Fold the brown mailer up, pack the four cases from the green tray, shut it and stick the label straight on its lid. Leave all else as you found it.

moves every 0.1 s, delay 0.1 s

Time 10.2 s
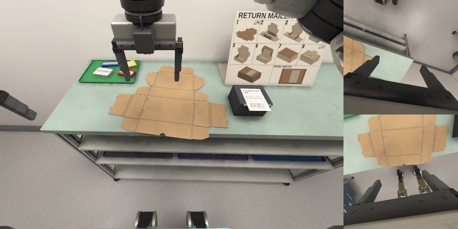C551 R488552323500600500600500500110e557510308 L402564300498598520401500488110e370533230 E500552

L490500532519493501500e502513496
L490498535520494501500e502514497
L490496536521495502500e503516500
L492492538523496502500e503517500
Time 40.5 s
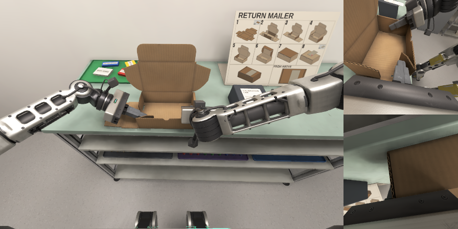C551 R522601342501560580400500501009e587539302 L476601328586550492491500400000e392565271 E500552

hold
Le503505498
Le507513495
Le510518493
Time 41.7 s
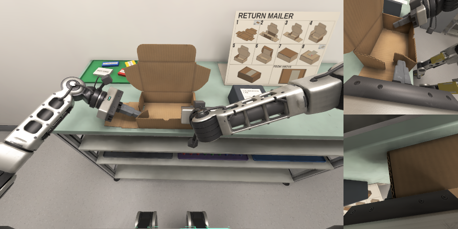C551 R522601341501560580400500502009e587539302 L468599331584554497497499400000e400578265 E500552

L485491492482461490500
L487491489481459486500e479498443
L487493489482459483500e484495442
L487496488482460481500e489493443
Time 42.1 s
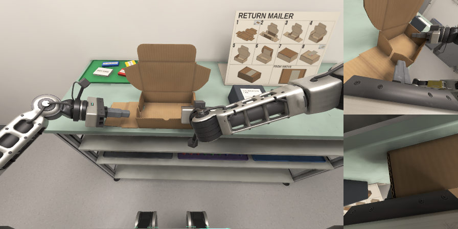C551 R522601342502560580400500502009e587539302 L460595328583545533548471417000e390576247 E500552

L487499487483461478500e497495445
L488503487485463475500e512505443
L488506487487464471500e528515442
L489508487489465468500
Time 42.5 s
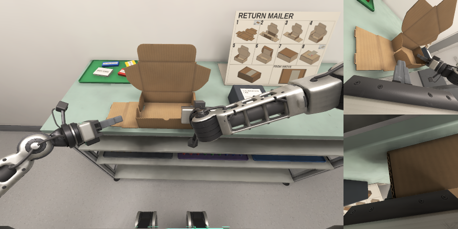C551 R522601342502560580400500502009e587539302 L455595323567531567567435463000e389575222 E500552

L489510490491468467500
L490512495494472468500e552518462
L491514498497475470500e564519470
R501501500500500503500 L493513500499478472500e581521477
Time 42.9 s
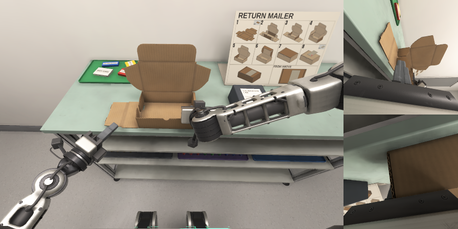C551 R522601342502560580400500502009e587539302 L450599319541513590536407497000e409583201 E500552

R502500500500500506500 L494511502501480474500e588517487
R502499500500500507500 L495510503503483478500e575510497
R502498501500500508500 L497507505502490487500e541506504
R502497501500500508500 L499503511
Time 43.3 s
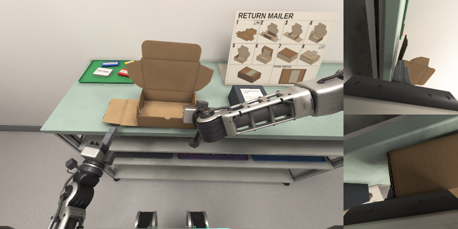C551 R522601341497560580400492502009e589539300 L447604320517501599501400500000e442590195 E500552

R501497500500500506500 L501500530
R500499500500500501500 L501497544500500500500
R498502501500500493500 L499490531500499500500
R496502501500500488500e480495512 L501485509500498500500
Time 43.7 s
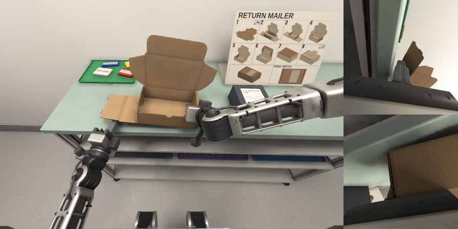C551 R523601341494560580401487502009e593539298 L448603333516500599500400500000e438595205 E500552

R497502499500500489500 L512482498500496500500
R499502500500500491500 L524483496500494500500e494499501
L533489496500493500500e518503499
R500501500 L533496496500494500500e532504498
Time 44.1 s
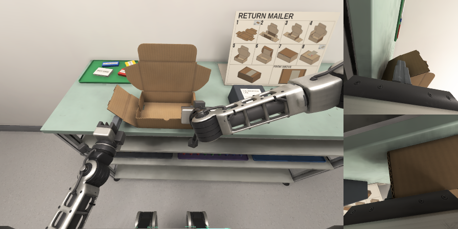C551 R521601342502560580400501501009e586538302 L454597333509500600500400500000e431595208 E500552

L522499497500497500500e513502501
Le487501506
L500500500500500500500e474500509
Le472499512
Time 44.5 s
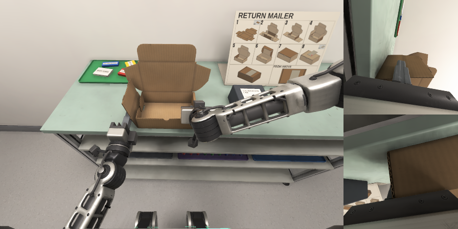C551 R522601342502560580400501502009e586538302 L461596332504500600500400500000e436596208 E500552

L505496500500500500540e481499510
L514491498500499500540e499502506
R500501500500500500500 L516489505500498500536
R500501500500499501500 L510492518
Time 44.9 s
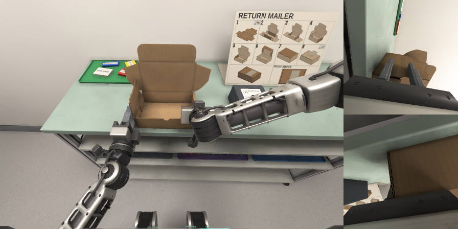C551 R522601342502560580400501502009e586538302 L465594331503500600499400500046e429596212 E500552

R499501500500498501500 L505494528500500503504
R496501499500496501500 L504495533500501507500
L506496528499501517500
L508497515497501531500
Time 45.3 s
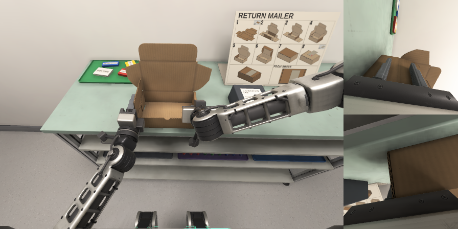C551 R522601342501560580400500501009e587538302 L467591343503501600508400501050e430599223 E500552

L509501504493502540500
L508508501489504543500
L507514501485506542493
L505517500481508538500
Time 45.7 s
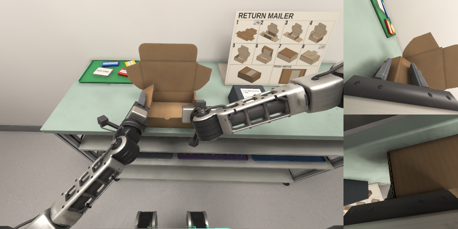C551 R522601342502560580400500502009e587538302 L470592345503514599561422510050e422598236 E500552

L503518498479510536485
R497501498500497500500 L501518497479513535500
L499518496478515533496
L494518496478517532497
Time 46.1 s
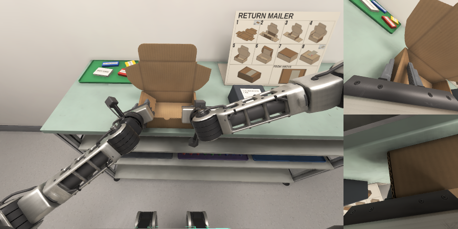C551 R522601342502560580400500502009e586538302 L471598344503543590593467513032e414593251 E500552

L493513497483514523500
L495505501491504508497
L497500503496498498500
hold
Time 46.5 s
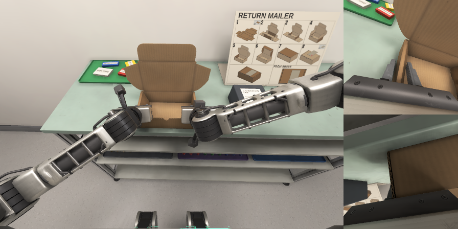C551 R522601342501560580400500501009e586538302 L470602342502560580600491504029e410587261 E500552

L498499503500499500471
hold
hold
hold
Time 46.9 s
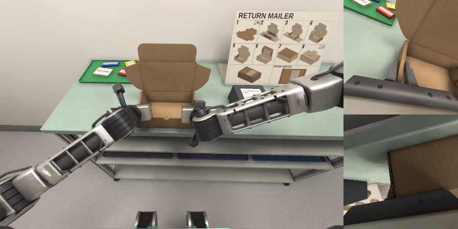C551 R522601342501560580400500501009e587538302 L470601343503560580599489504017e410587261 E500552

hold
L499503502
hold
hold
R499502500500498498500 L500503502499504507500
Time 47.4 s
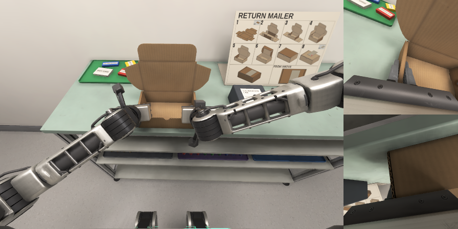C551 R522601342501560580400500501009e587538302 L470601343503560580599490503012e409587261 E500552

R499502502500496495500 L500503502499509515500
R499503502500492490500 L500504502499512518500
R499503501500487484500 L500504501500513518500
R499503501500484481500 L500504500500514518500
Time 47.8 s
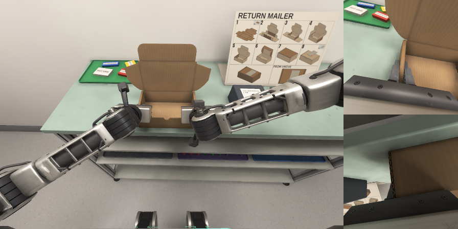C551 R522601342502560580400506499010e585537303 L469601343501560580600507493010e408585264 E500552

R500503501500484480500 L500503500500515517500
R500503501500488486500 L500503500499511512500
hold
hold
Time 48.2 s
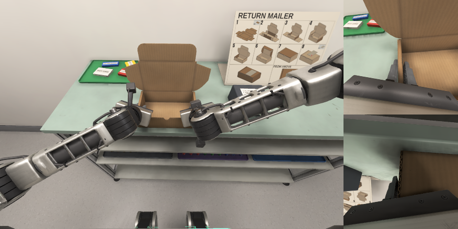C551 R522602342502561579404525484015e583533304 L469601343501560580595525480015e406582267 E500552

R499502501501496496515 L500503501500505503515
hold
hold
hold
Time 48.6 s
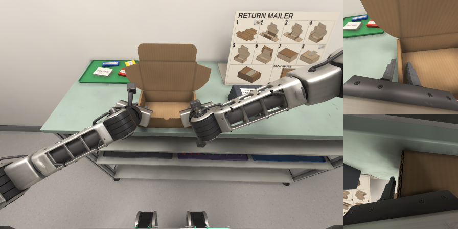C551 R521602342502561579405526482030e583533304 L469602343502560580594527478030e405581267 E500552

R501501502503499499500 L500500500502501500500
R500494504513501505500 L501493502512498494500
R499487505523504511500 L502485504522496488500
R499482503528505514500 L501481503528495484500
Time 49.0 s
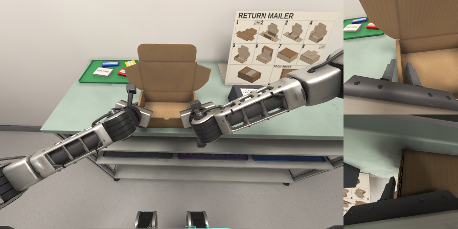C551 R521600343500555584405526484030e583534304 L470600343503555584594526480030e405582265 E500552

R499480501530505515500e498535493 L500478502529495483500
R500478499531505515500e502544487 L499478499529495484500
R502480497529505514500e504545483 L499480497527495485500
R502487497518503509500e502528488 L499488497517497490500
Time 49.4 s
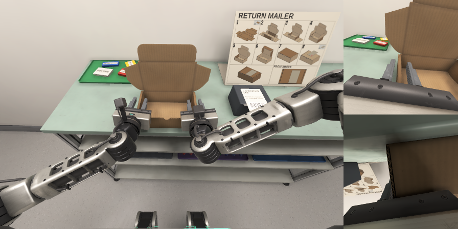C551 R521592343500516599400508498030e583548301 L470592344504516599600508494030e405587254 E500552

R502495499507502504470 L499496499507499496470
L499499500
R500500500501500500500
hold
